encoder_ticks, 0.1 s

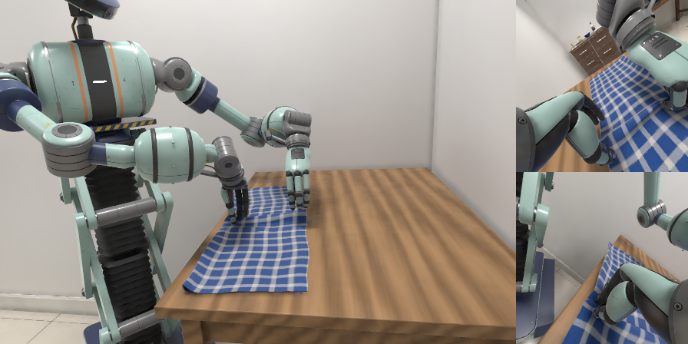R joints 65 -13 -90 62 100 -70 -72, 367 227 766, 0 -1 -100, -76 65 -1, 0, tips 15 33 125, 21 47 125, 4 49 125, -13 48 122. L joints 3 51 0 110 69 -70 -23, 471 354 807, 0 -1 -100, -78 63 -1, 54, tips 15 -12 124, 21 -81 126, 4 -81 125, -12 -81 122. Torso joints 362. Camera 1162 -198 1117, -81 53 -25, 56 83 -8
2791,1902,1028,2751,3185,1255,1230,0,15,33,125,21,47,125,4,49,125,-13,48,122,2083,2630,2050,3304,2829,1247,1782,54,15,-12,124,21,-81,126,4,-81,125,-12,-81,122,362

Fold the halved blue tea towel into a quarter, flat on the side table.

2792,1907,1030,2759,3185,1253,1235,0,21,75,104,18,25,113,5,37,119,-12,47,122,2084,2630,2050,3303,2830,1247,1782,54,15,-13,125,21,-81,126,4,-81,125,-12,-82,122,361
